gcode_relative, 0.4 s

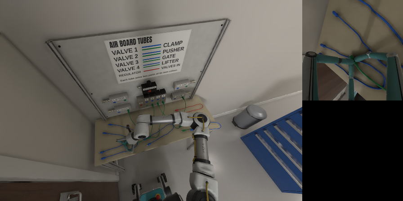R 494 114 -6, 11 53 -84, -16 -82 -55, 5, tips 0 -3 163, 11 6 168, -11 1 167. Base. Head -16 53. Camera 216 -27 867, 57 -17 -80, -28 -96 0

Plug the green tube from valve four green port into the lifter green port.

G91 G1 X-0.3 Y-0.1 Z0.0 A0.0 B0.0 C0.0 S0.0
